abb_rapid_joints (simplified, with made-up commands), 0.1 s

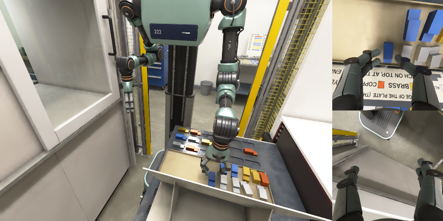R joints -40 -8 137 -6 -96 -38, 207 -223 193, 0 0 -100, 85 52 0, 126, tips 0 -75 146, 12 74 147, -12 74 147. L joints 1 8 83 8 -84 -87, 417 288 72, 0 0 -100, -7 100 0, 31, tips 0 25 146, 12 -24 147, -12 -24 146. Torso joints 923. Base. Camera 888 231 620, -82 -27 -51, -33 94 2
T_ROB_R: MoveAbsJ [-39.9,-8.0,136.6,-6.3,-96.0,-37.5], v10, fine, tool0;
T_ROB_R: g_MoveTo 126.1;
T_ROB_R: Set_thumb [0.0,-74.9,145.6];
T_ROB_R: Set_index [11.5,73.7,146.7];
T_ROB_R: Set_middle [-11.5,73.7,146.7];
T_ROB_L: MoveAbsJ [1.0,7.5,83.3,7.5,-84.4,-87.0], v10, fine, tool0;
T_ROB_L: g_MoveTo 31.5;
T_ROB_L: Set_thumb [0.0,24.8,145.7];
T_ROB_L: Set_index [11.5,-23.8,147.0];
T_ROB_L: Set_middle [-11.5,-23.7,146.4];
Set_torso [923.4];
Set_base [0.0,0.0,0.0];

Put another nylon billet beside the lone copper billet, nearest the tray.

T_ROB_R: MoveAbsJ [-39.9,-7.9,136.5,-6.2,-96.1,-37.4], v10, fine, tool0;
T_ROB_R: Set_index [11.5,73.6,146.8];
T_ROB_R: Set_middle [-11.5,73.6,146.8];
T_ROB_L: MoveAbsJ [1.1,7.3,82.3,7.4,-83.3,-87.5], v40, fine, tool0;
T_ROB_L: Set_thumb [0.0,24.0,145.1];
T_ROB_L: Set_index [11.5,-23.2,146.9];
T_ROB_L: Set_middle [-11.5,-23.8,146.2];
